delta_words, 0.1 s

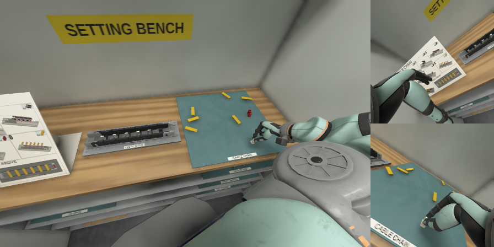R 302 462 302, -25 97 -3, -11 0 99, 0, tips 13 32 104, 14 44 106, 5 37 58. L -436 275 7, 0 100 -1, 49 -1 -87, 81, tips 13 10 103, 18 -89 104, 3 -90 105. Base. Head -29 47. Camera 540, 3 78 62, 100 -4 0

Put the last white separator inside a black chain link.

R left 26 up 31 away 19 tipaway 0t501507498i501492497m500500498 L near 1 tipaway 0 B500500500
